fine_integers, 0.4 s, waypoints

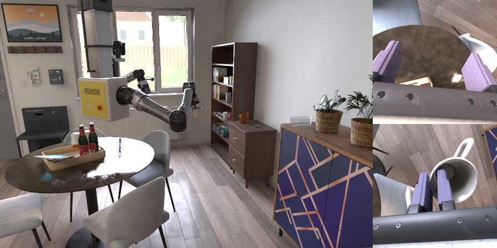R 371 -491 1127, 42 6 -90, 46 -87 16, 12. L 461 22 1194, 11 -34 -94, -51 -83 23, 94. Base. Camera -1133 -1400 1469, 81 53 -25, 54 -84 -1
37130,-49078,112737,29136,7795,6729,1171,46054,2213,119352,27313,-7271,2857,9400,0,0,0

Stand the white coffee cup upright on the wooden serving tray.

37233,-49130,112831,29113,7797,6743,0,46156,2157,119390,27312,-7274,2864,9400,-4480,4494,269
